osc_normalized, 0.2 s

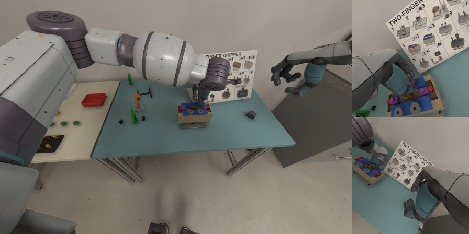R 614 -298 300, 0 0 -100, 90 43 0, 13, tips 24 34 133, 26 82 135, 9 54 93. L 686 -20 133, 2 1 -100, -92 -38 -2, 20, tips 22 -37 153, 34 -77 155, 9 -77 155. Base. Head 11 51. Camera 202 14 562, 62 12 -77, 18 -98 0

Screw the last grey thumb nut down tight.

[0.000, 0.000, 0.000, 0.000, 0.000, 0.000, 0.77, 0.000, 0.000, 0.000, 0.000, 0.000, 0.000, 0.000, 0.000, 0.000, 0.000, 0.002, -0.003, -0.001, 0.006, -0.587, 0.94, 0.007, -0.063, -0.017, -0.003, 0.010, -0.009, 0.000, 0.027, -0.010, 0.000, 0.000, 0.000, 0.000, 0.000]
